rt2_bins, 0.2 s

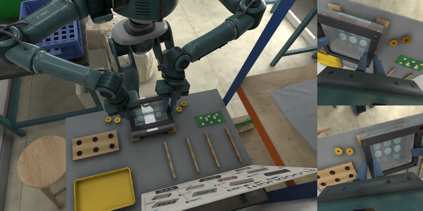R 421 -252 85, 4 17 -98, 21 96 18, 18. L 456 -110 87, 26 -23 -94, 22 96 -17, 18. Base. Camera 759 -321 738, -44 24 -86, 44 90 3

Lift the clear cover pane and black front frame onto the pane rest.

0 140 131 138 128 128 128 225 141 130 138 128 128 128 224 128 128 128
